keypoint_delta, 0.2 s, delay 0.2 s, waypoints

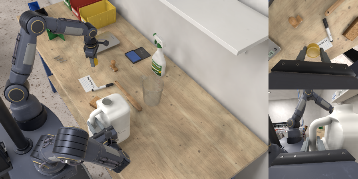R -197 980 672, -55 0 83, 83 -3 55, 25. L -254 1082 1174, -1 100 -1, -17 -1 -99, 46. Camera 1218, -1 75 66, 100 1 0

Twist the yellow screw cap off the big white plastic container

R500497500521502514479502486 L491543534507501512496499493
